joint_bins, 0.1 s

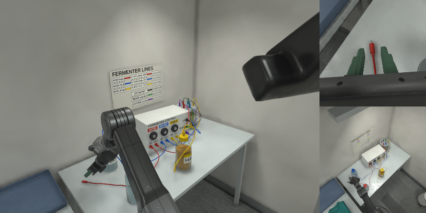R joints 9 61 58 53 36 -80, 795 -52 832, 59 39 -71, 55 -84 0, 29. Torso joints 430. Base. Camera -147 254 1537, 69 -64 -33, -68 -73 -3

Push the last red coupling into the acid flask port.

128 129 127 130 128 126 68 128 128 128 128
